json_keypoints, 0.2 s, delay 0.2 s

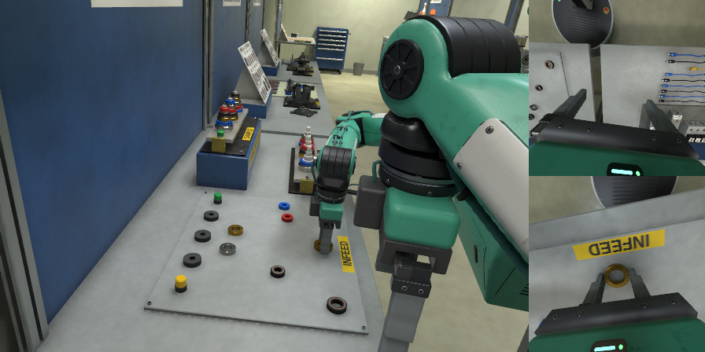R 397 -128 15, 0 1 -100, -16 99 1, 45. L 320 388 293, 0 -1 -100, 0 100 -1, 110. Camera 380 703 537, 19 -90 -40, -97 -24 7
{"right": {"points": [397.5, -128.6, 134.9, 402.4, -159.7, 14.7, 392.3, -95.9, 15.1]}, "left": {"points": [319.6, 389.3, 412.8, 319.6, 453.4, 292.3, 319.7, 323.4, 293.2]}}

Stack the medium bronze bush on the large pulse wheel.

{"right": {"points": [400.8, -137.5, 178.6, 404.8, -164.0, 58.4, 396.2, -110.0, 58.7]}, "left": {"points": [319.6, 389.3, 412.8, 319.5, 453.5, 292.4, 319.6, 323.5, 293.3]}}
